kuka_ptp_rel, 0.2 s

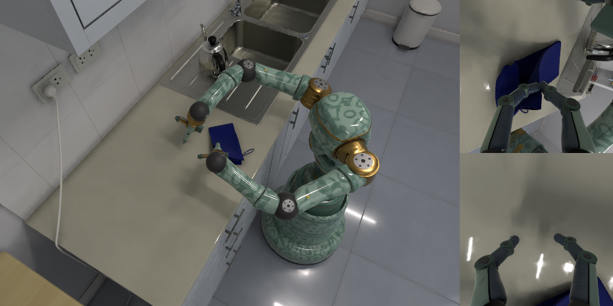R joints 114 36 -107 77 -96 76 -18, 562 -201 884, 34 -15 -93, -50 -87 -4, 39, tips 0 -25 97, 0 25 97. L joints 90 14 -67 71 -69 77 -52, 464 -87 917, -20 -70 -69, -19 -66 73, 0, tips 0 7 97, 0 0 94. Torso joints 243. Camera 602 537 1869, -15 -53 -84, -96 28 0

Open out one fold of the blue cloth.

R: GRIP(38.4)
